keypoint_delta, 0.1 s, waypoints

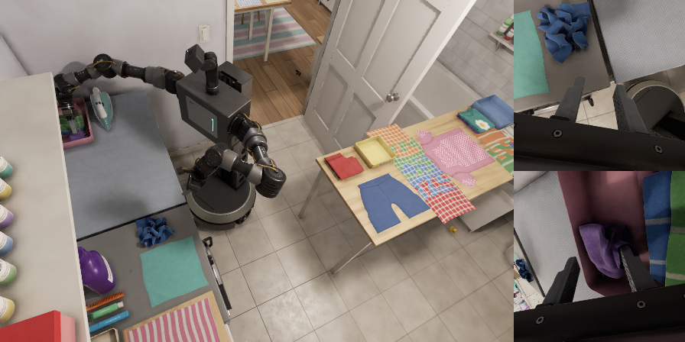R -912 1334 1113, 23 74 -63, -37 67 65, 54. L -214 1167 671, -50 87 -6, 4 9 100, 38. Base. Camera 2238, 8 83 56, 100 -9 0

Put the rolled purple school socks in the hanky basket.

R498490507500500501500500501 L501499500500501500499501500 B499500500
